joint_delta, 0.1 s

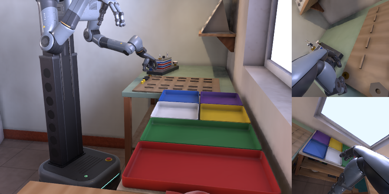R joints 11 18 -3 143 14 -115 20, 454 -246 1162, 0 0 -100, 100 0 0, 96, tips 17 -13 122, 29 106 123, 6 107 125, -18 107 121. L joints -29 10 -17 113 -35 -77 85, 342 337 838, 0 0 -100, -37 -93 0, 15, tips 18 -25 108, 26 -68 109, 6 -44 75, -13 -41 67. Torso joints 786. Base. Camera 1195 -1297 1198, -46 85 -28, 88 48 0

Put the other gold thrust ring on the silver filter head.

L501501501501503500497500t500500500i500500500m500500500r500500500 B500500500
